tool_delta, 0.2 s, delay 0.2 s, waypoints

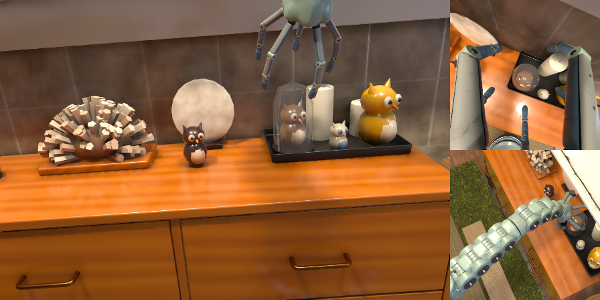R 142 130 816, -10 84 53, 84 36 -42, 155, tips 0 -84 192, 79 -26 192, 49 68 192, -49 68 192, -79 -26 192. Camera 1152, -3 36 93, 100 7 0

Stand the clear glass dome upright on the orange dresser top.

R503503515502500499499i501500499m500500499r500500499l499500499
